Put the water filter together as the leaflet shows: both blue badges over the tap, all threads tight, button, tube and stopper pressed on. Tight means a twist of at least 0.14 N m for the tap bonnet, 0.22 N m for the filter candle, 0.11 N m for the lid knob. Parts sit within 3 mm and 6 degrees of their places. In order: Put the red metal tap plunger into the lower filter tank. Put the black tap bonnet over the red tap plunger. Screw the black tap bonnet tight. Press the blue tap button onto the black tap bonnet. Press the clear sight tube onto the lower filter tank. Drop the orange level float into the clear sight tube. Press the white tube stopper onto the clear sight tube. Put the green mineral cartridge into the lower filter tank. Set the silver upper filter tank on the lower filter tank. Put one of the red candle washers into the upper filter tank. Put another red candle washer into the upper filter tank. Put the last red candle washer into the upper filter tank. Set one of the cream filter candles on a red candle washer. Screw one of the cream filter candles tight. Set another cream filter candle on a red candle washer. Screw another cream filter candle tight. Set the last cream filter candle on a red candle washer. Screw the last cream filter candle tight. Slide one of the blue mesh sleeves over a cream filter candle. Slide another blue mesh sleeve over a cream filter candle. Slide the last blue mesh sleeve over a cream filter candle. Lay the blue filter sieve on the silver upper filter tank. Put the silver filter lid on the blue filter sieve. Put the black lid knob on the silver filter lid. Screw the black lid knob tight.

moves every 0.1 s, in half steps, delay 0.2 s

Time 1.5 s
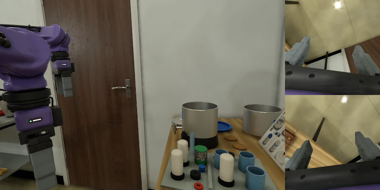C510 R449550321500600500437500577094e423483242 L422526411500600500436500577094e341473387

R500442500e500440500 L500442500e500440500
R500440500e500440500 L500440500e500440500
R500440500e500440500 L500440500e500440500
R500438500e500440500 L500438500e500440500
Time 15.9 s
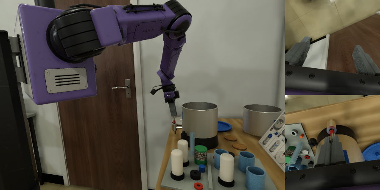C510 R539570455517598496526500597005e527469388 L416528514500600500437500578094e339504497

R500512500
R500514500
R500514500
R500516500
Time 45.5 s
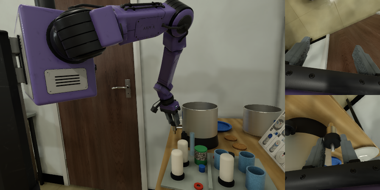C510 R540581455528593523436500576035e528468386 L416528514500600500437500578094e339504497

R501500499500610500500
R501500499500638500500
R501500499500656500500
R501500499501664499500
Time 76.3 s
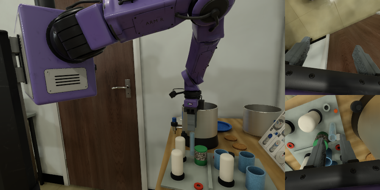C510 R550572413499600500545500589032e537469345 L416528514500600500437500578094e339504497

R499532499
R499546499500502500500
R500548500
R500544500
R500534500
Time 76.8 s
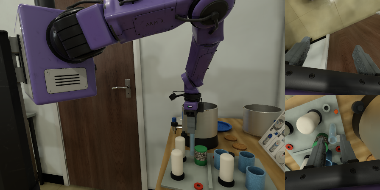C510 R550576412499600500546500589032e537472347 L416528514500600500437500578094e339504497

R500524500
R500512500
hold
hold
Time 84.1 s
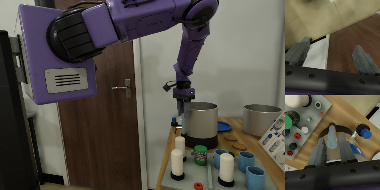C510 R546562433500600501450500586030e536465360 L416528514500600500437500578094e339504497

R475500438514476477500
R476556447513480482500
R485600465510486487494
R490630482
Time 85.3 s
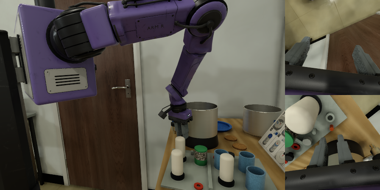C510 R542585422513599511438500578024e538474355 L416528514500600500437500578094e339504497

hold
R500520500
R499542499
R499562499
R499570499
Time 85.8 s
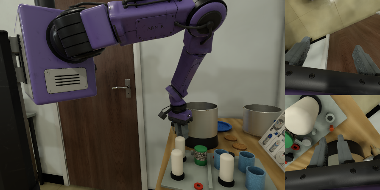C510 R542587422513598511438500578024e538475356 L416528514500600500437500578094e339504497

R500564500
R500552500
R500532500
hold
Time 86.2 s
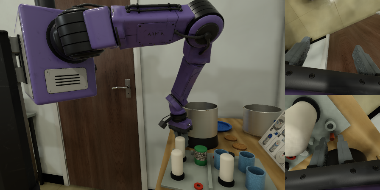C510 R542597422513599511438500578024e538481359 L416528514500600500437500578094e339504497

hold
hold
hold
R500500500500500500485
hold
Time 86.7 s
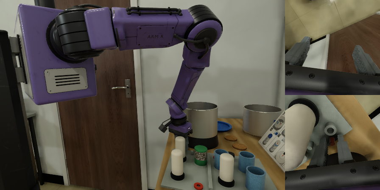C510 R542599422513598511438500578024e538482360 L416528514500600500437500578094e339504497

hold
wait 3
R500474500
R500442500
R500400500e499440459
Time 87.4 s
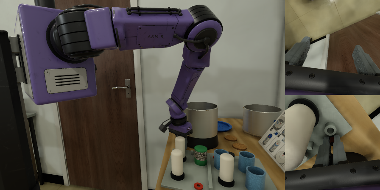C510 R542599422513599511438500578010e538482360 L416528514500600500437500578094e339504497

R501368499
R501344501
R503332509500502500500
R507330521499508501500
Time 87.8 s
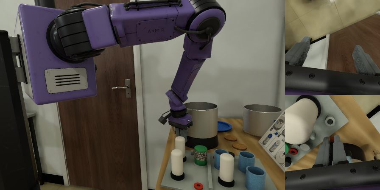C510 R542585422514598511438500578010e538472353 L416528514500600500437500578094e339504497

R512336535499514501500
R519364554499520501500
R523402564499524501500
R521454558497520500500
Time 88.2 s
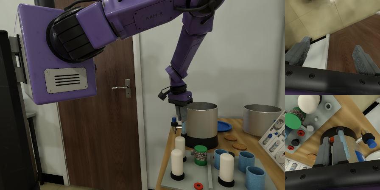C510 R543560425514598511441499581010e534460348 L416528514500600500437500578094e339504497

R515496541
R507514521500508500500
R503514509
hold
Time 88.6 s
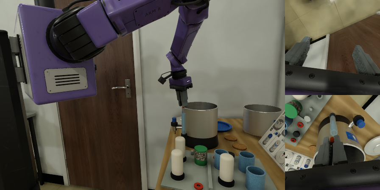C510 R546552433515599508449500586010e534458355 L416528514500600500437500578094e339504497

hold
hold
hold
hold
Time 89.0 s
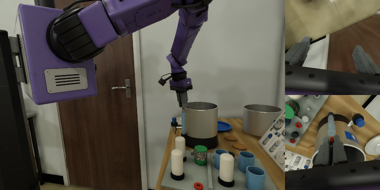C510 R546553434515598509450500587010e534459356 L416528514500600500437500578094e339504497

R500504497
R500510497
R500514497
R500516497
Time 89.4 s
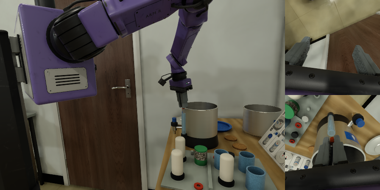C510 R546553434515598509450500587010e534459356 L416528514500600500437500578094e339504497

R501516499
R500516500
R500516500
R500514500
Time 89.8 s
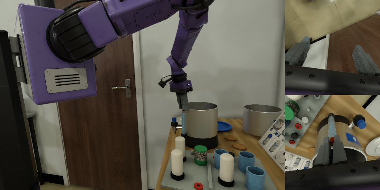C510 R546556434515599509450500587010e534460356 L416528514500600500437500578094e339504497

R500514500
R500512500
R500510500
R500510500
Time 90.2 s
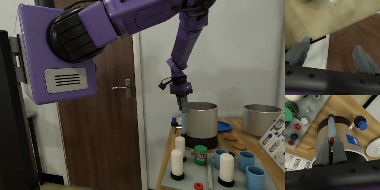C510 R546558434515598509450500587010e535461357 L416528514500600500437500578094e339504497

R501510499
R500512500
R500510500
hold
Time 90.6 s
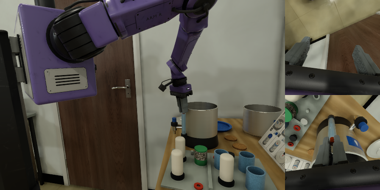C510 R546560434515598509450500587010e535462357 L416528514500600500437500578094e339504497

hold
hold
hold
R500502500500500500510
hold
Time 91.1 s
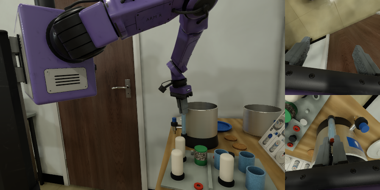C510 R546561434515598509450500587010e535462358 L416528514500600500437500578094e339504497

hold
hold
hold
hold
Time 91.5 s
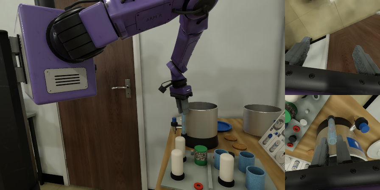C510 R546561434515598509450500587020e535462358 L416528514500600500437500578094e339504497

hold
hold
R494484489499506501500
R488476473497514503500
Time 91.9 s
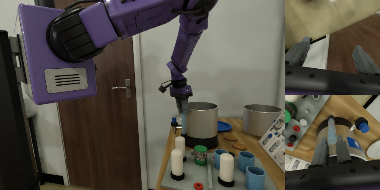C510 R546561434515598509450500587020e535462358 L416528514500600500437500578094e339504497

R478486440497536506500
R472512412496560510500
R484552392497584514500
R509582393497600517500
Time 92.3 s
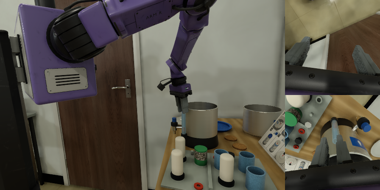C510 R544559427514599506463500593020e535460353 L416528514500600500437500578094e339504497

R543608410500606520500
R577618436500602520500
R589616463501588516500
R589604482503570511514
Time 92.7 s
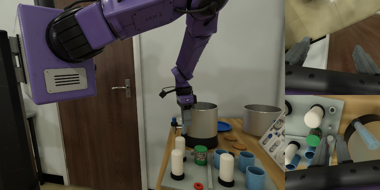C510 R548573413505600500515499599020e537468346 L416528514500600500437500578094e339504497

R567586494503546506500
R540568500
R518544502
hold
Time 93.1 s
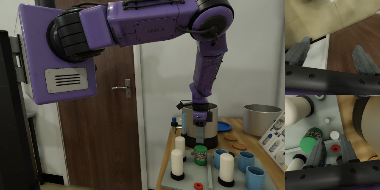C510 R559587410500600499545501589034e538479349 L416528514500600500437500578094e339504497

hold
R500502500500500500500
hold
hold
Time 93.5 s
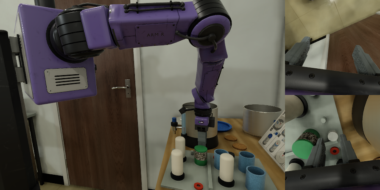C510 R560590411500600500546500589034e538481350 L416528514500600500437500578094e339504497

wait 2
R500516500
R501532501
R501546501
R501550501
R500546500
R500538500
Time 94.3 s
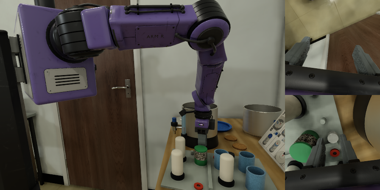C510 R560595411500600500546500589034e539484353 L416528514500600500437500578094e339504497

R499524499
R499512501
hold
hold
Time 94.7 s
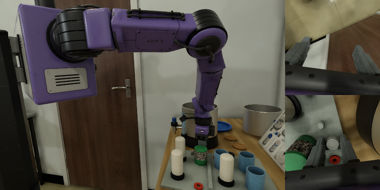C510 R560600411500600500546501589034e538488354 L416528514500600500437500578094e339504497

R500500500
R500500500500500500488
hold
hold
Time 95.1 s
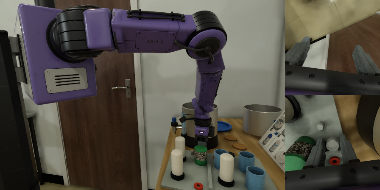C510 R560601411500600500546500589025e538488354 L416528514500600500437500578094e339504497

hold
R500500500500500500494
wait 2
R500472500
R500442500
R501398499
R499366499500500500500
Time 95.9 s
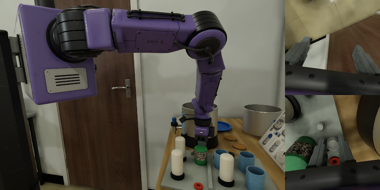C510 R560599411500600500545500589026e538486353 L416528514500600500437500578094e339504497

R496342504500494500500
R489332514500484500500
R476332532499466501500
R464340552499446501500
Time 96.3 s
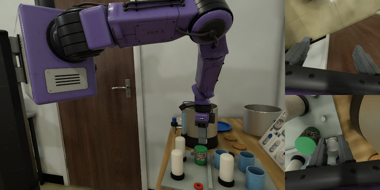C510 R560580411501600501544499590026e538474346 L416528514500600500437500578094e339504497

R450360575499422501500
R438388591499402501500
R434428598499396501500
R437468593499402501500
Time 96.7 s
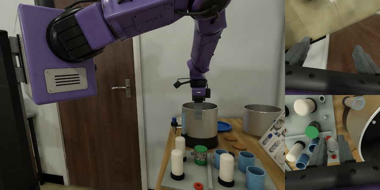C510 R555556419500600501518499598026e535463347 L416528514500600500437500578094e339504497

R454506567500430500500
R473530538500458500500
R487530515
hold
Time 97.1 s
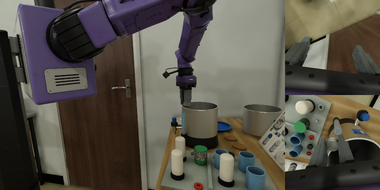C510 R546551432500600500471500596026e535461357 L415528514500600500437500578094e339504497

R499508501
hold
hold
hold
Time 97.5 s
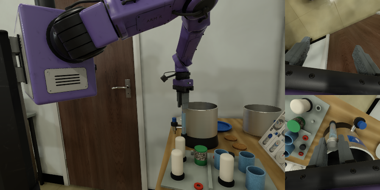C510 R545554433500600500466500594026e535462358 L416528514500600500437500578094e339504497

hold
R501504499
R501510499
R501514499
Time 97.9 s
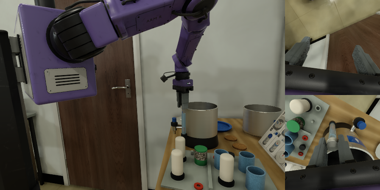C510 R545554433500600500466500594026e535462359 L416528514500600500437500578094e339504497

R501516499
R500516500
R499516499
R499516499
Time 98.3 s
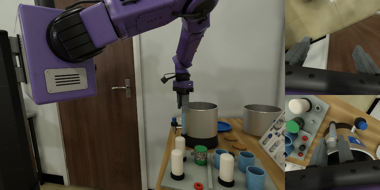C510 R545556433500600500466500594026e535464359 L416528514500600500437500578094e339504497

R499514499
R500514500
R500514500
R500514500
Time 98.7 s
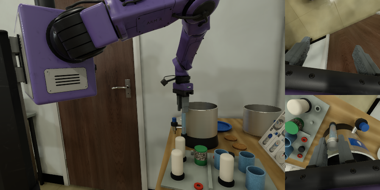C510 R545559433500600500466500594026e536465359 L416528514500600500437500578094e339504497

R500512500
R500512500
R500514500
R500514500
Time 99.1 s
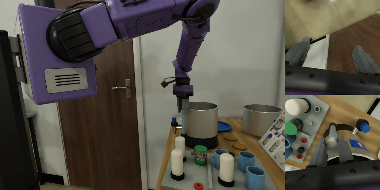C510 R545561433500600500466500594026e536466360 L416528514500600500437500578094e339504497

R501512499
R501510499
R501510499
hold
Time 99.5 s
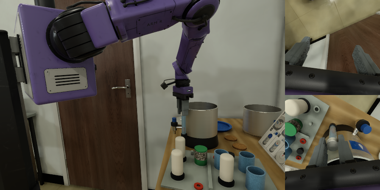C510 R545562433500600500466500594026e536466360 L415528514500600500437500578094e339504497

hold
hold
R503502500500500500500
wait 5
R503502500500500500515
R503502500500500500509
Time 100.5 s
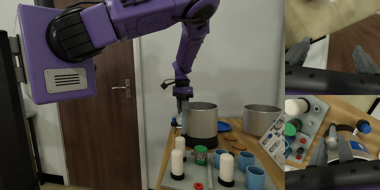C510 R545562433501600500466500594026e536466360 L415528514500600500437500578094e339504497

hold
hold
hold
hold
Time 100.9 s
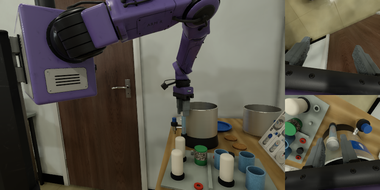C510 R546563433500600500466500594035e536466360 L416528514500600500437500578094e339504497

hold
R500476497
R502456490
R509448463500504500500
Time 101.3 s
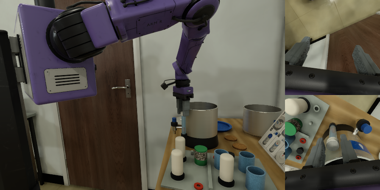C510 R545562433500600500466500594035e536466360 L416528514500600500437500578094e339504497

R513460431500506500500
R525494394500508500500
R531528369500510500526
R532566359500510500500
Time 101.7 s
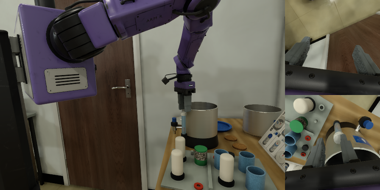C510 R547556426501600500468500595035e535463351 L415528514500600500437500578094e339504497

R529592364499510501500
R522608388499508501500
R516614414499506501500
R510602445
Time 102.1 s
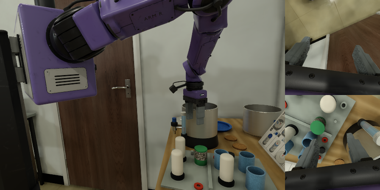C510 R552567405500600501473500596061e535468336 L416528514500600500437500578094e339504497

R507580468
R504550484
R500526494
hold
